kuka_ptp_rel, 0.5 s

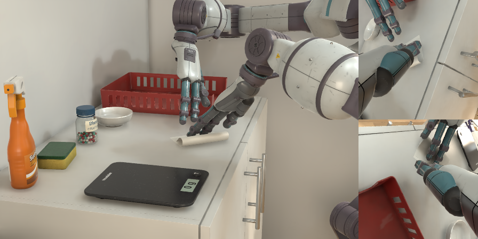R joints 90 76 -48 124 -96 75 148, 616 -361 849, 16 -36 -92, 34 90 -29, 35, tips 73 128 92, 38 178 119, 7 189 126. L joints 109 30 -74 119 64 -79 1, 637 -62 814, 22 26 -94, -22 95 21, 35, tips 72 -128 92, 38 -177 120, 6 -190 125. Torso joints 274. Camera 1341 925 1259, -47 -83 -30, -87 49 -1

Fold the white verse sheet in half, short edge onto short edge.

R: PTP_REL {A1 0.25, A2 -1.71, A3 -0.23, A4 -0.38, A5 -1.10, A6 0.76, A7 0.86}
R: GRIP(34.7)
L: PTP_REL {A1 -0.09, A2 0.08, A3 -0.02, A4 0.01, A5 -0.04, A6 0.07, A7 -0.04}
L: GRIP(35.1)
